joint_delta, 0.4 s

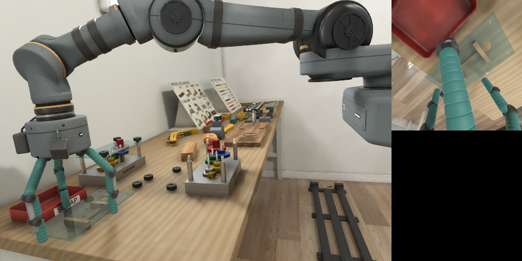R joints -27 1 74 36 -24 83 2, 666 291 818, -1 0 -100, -1 -100 0, 128. Torso joints 742. Base. Camera 268 638 1062, 35 -92 -19, -94 -34 -8

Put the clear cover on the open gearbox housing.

R500500506497502496501500
